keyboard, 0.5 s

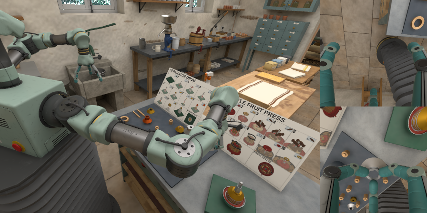R 242 519 504, 0 100 1, -68 1 -73, 22, tips 0 -19 132, 17 10 132, -16 9 132. L -432 424 950, 0 100 0, 96 0 -28, 142, tips 0 82 147, 71 -41 147, -71 -41 147. Base. Camera 1550, 2 55 83, 100 -4 0

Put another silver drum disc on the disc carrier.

R> d48 r10 s107 q2 x15
